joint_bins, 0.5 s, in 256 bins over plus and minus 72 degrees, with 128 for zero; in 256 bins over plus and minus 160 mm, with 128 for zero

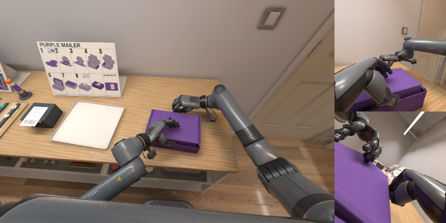R joints 27 21 -22 76 98 -66 -78, 564 -5 883, 4 57 -82, 6 82 57, 0, tips 16 47 121, 24 52 124, 6 50 124, -13 51 121. L joints -16 35 -45 127 -4 -25 63, 406 -2 931, 15 -70 -70, -95 9 -29, 61, tips 16 -8 124, 27 -86 124, 6 -86 125, -16 -85 121. Torso joints 733. Base. Camera 123 6 1479, 59 5 -81, 8 -100 0

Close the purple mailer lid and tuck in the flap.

128 128 128 128 128 128 128 0 128 128 128 128 128 128 128 128 128 128 128 128 140 131 125 132 142 103 133 161 128 128 128 128 128 128 128 128 128 128 128 128 128 128 128 128
